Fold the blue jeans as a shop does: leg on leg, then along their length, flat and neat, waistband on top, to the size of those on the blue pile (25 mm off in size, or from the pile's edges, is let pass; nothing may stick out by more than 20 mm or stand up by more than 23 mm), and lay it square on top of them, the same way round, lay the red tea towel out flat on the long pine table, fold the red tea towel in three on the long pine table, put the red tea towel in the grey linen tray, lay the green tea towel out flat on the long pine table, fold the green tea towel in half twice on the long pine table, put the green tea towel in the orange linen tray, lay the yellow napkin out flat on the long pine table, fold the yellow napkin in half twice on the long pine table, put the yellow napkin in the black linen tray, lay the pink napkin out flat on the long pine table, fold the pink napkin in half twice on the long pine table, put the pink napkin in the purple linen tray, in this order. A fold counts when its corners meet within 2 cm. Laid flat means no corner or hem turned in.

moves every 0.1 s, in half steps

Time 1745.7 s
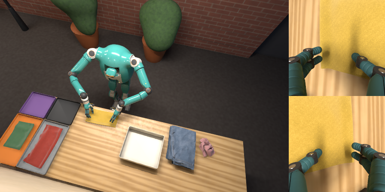C561 R379910415522580444481447417065t500458646i512541647m488541647e326860512 L439910404455580459520553582065t500541645i512459646m488459646e531852461

R500502500
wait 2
L500502500t500501501
R500502500
Lt500502501
L498504500
R500502500t500498500
L500502500t500503500
hold
R500502498 Lt500504500
Rt500497500 Lt500504500
Rt500497500 Lt500504500
Lt500504500
R500502502t500496500 Lt500505500
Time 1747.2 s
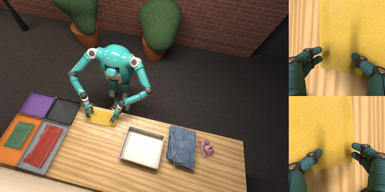C561 R379910416522580444481447417065t500459645i512541647m488541647e326860512 L439910404455580459520553582065t500541645i512459646m488459646e531852461

R501502506 L501504504
R503502512 L502502510
R504502516 L504502516
R505502519 L504502518
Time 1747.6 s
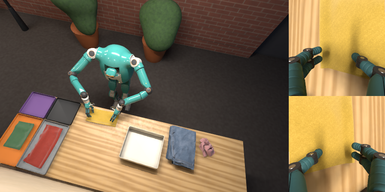C561 R380910418522580444481447417064t500459645i512541647m488541647e326860513 L440910406455580459520553582066t500542645i512459646m488459646e532852462

R505502521t500495500 L504502518
R505502521 L504502518
R505502519t500495501 L504502518
R505502519 L506502517
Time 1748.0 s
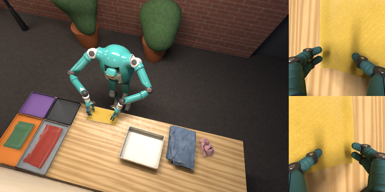C561 R381910422522580444481447417065t500458645i512541647m488541647e324861515 L440910410455580459520553582066t500542645i512459646m488459646e534852463

R505502521 L506502517
R503502522 L504504516t500504501
R503502522 L504502518
R505504519 L504502516
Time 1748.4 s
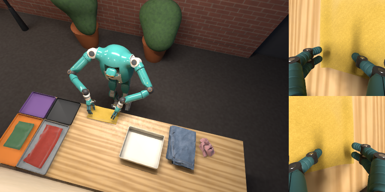C561 R382910427522580444481447417065t500458646i512541647m488541647e322861518 L441910413455580459520553582066t500542646i512459646m488459646e536853464

R503502514 L503504512
R502502510 L504504507
Rt500495500 L503504503
Lt500505500
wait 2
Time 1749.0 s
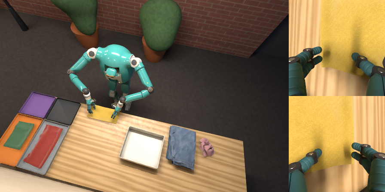C561 R382910428522580444481447417066t500457646i512541647m488541647e322861519 L442910414455580459520553582066t500542646i512459646m488459646e537853465

R500494502t500496499 L502494501
R499484506 L505484503t500505499
R498476509496500501500t500498499 L506476507t500503499
R497476515t500503500 L508476515498500500500t500498499
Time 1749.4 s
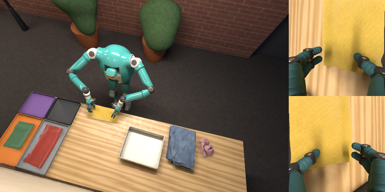C561 R382906430522579443481446418069t500454645i512541647m488541647e321860520 L443906416455580459520553582070t500546645i512459646m488459646e538851465

R499484529494500501500 L514482525494500501500t500496500
R499488539492500502500 L519490535492500502500
R499494546492500502500t500502500 L520494542492500502500
R499496548492500502500 L519498543492500502500
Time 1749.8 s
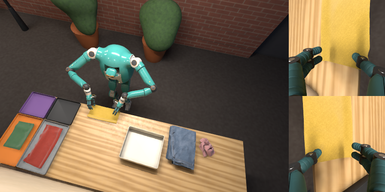C561 R382904438521576438482441421066t500457645i512541647m488541647e317860526 L446904424454577455519558579067t500543645i512459646m488459646e544851469

R501502545492500502500 L518502539490500502500
R502510543490500502500 L515508538490500502500
R502520541490500502500 L515518536490500502500
R501526537490500502500 L512524532490500502500
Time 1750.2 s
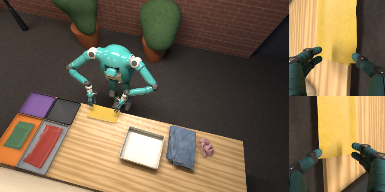C561 R382906447519572433483436426066t500458645i512541647m488541647e315863535 L450906431453572449518564575066t500543645i512459646m488459646e549854475

R502526526492500502500 L508524525492500502500
R504520518494500501500 L504520516
R502512508 L502512508498500500500
R500504502
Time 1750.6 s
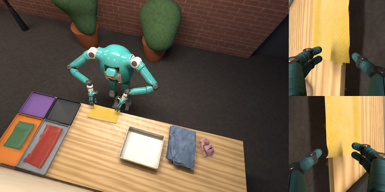C561 R382910450519569431483433428066t500458645i512541647m488541647e315866541 L451909434453570447517567573066t500543645i512459646m488459646e551858479

hold
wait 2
R500506500 L500506498
R500510502 L498512499
R500516500 L498518499
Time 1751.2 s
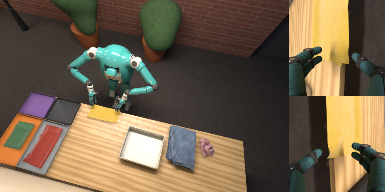C561 R382911451519570431483433428066t500458645i512541647m488541647e315867541 L450911434453570447517566573066t500543645i512459646m488459646e551859479

R501520498 L500520498
R501526496 L499524496
R498528492 L498528492
R496524484 L494524485
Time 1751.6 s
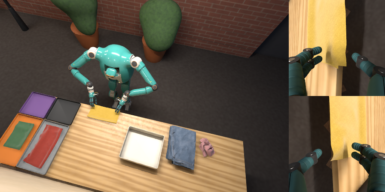C561 R382917449519570431483433428066t500458645i512541647m488541647e317869541 L450916433453570447517566573066t500543645i512459646m488459646e550862480

R494520477 L495518479
R495512470 L494510475
R493506469 L494504475
R495498479 L496498482
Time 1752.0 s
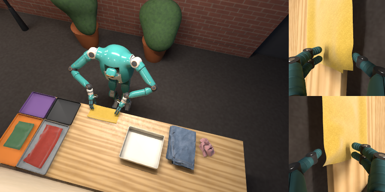C561 R381919443519570431483433428066t500458645i512541647m488541647e318870538 L449918428453570447517566573066t500543645i512459646m488459646e547862478

R498492490 L498492492
R500482498 L500482498
R500476498 L498476500
R500478498 L500480500
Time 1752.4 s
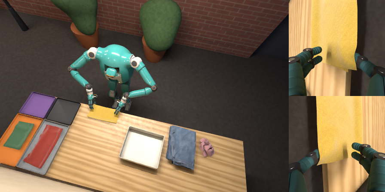C561 R381915442519570431483433428066t500458645i512541647m488541647e318868536 L448914427453570447517566573066t500543645i512459646m488459646e547860477

R500484500 L502486501
L502492501
hold
hold
R501504504t500504500i500496500m500496500 L500502502t500496500i500504500m500504500
